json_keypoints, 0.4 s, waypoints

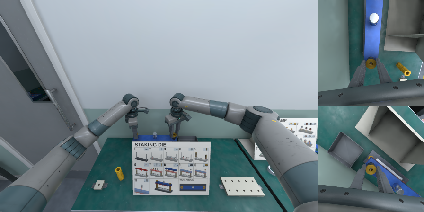R 654 -106 990, 0 0 -100, -49 87 0, 33. L 658 151 985, -1 1 -100, -98 -19 1, 33. Base. Camera 147 -1 1550, 84 -1 -55, -1 -100 0
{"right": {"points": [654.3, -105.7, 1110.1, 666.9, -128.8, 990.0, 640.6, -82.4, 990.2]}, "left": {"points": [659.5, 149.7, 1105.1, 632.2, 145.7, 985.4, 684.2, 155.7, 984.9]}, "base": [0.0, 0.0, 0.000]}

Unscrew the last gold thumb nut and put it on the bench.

{"right": {"points": [654.7, -105.5, 1117.9, 666.0, -126.4, 997.8, 642.2, -84.4, 997.9]}, "left": {"points": [659.6, 149.3, 1113.3, 635.4, 145.9, 993.5, 681.5, 154.7, 993.1]}, "base": [-0.1, 0.0, 0.000]}
